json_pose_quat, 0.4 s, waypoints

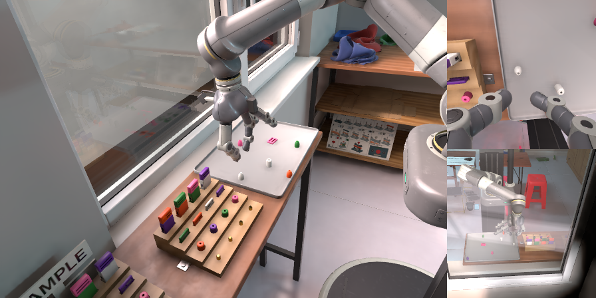R 548 102 110, -9 -4 -100, -18 -98 6, 24, tips 0 -25 176, 30 125 157, 0 22 179, -30 125 157. Camera 271 692 552, 40 -72 -56, -90 -44 -8
{"arm": {"position": [0.548, 0.102, 0.110], "rotation": [0.026, 0.994, -0.093, -0.043], "gripper": 0.024, "thumb": [0.000, -0.025, 0.176], "index": [0.030, 0.125, 0.157], "middle": [0.000, 0.022, 0.179], "ring": [-0.030, 0.125, 0.157]}}

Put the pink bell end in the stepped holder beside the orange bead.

{"arm": {"position": [0.619, -0.043, 0.083], "rotation": [0.028, 0.996, -0.087, -0.005], "gripper": 0.023}}
